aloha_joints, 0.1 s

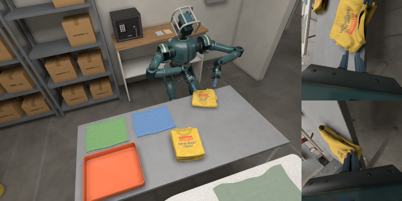R joints 89 39 -102 134 -150 77 18, 443 -65 835, 73 22 -65, -68 12 -72, 4. L joints 74 55 -81 128 -132 54 -26, 474 99 852, 61 -45 -65, -68 12 -72, 19. Torso joints 254. Base. Camera 1484 -670 1818, -72 14 -68, 27 96 -9
[1.288, 0.963, -1.406, 2.236, -2.310, 0.944, -0.461, 0.17, 1.548, 0.672, -1.784, 2.338, -2.619, 1.336, 0.311, 0.03, 0.254, 0.000, 0.000, 0.000]

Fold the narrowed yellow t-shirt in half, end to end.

[1.313, 0.987, -1.414, 2.266, -2.289, 0.958, -0.439, 0.17, 1.548, 0.688, -1.790, 2.338, -2.625, 1.302, 0.288, 0.00, 0.256, 0.000, 0.000, 0.000]
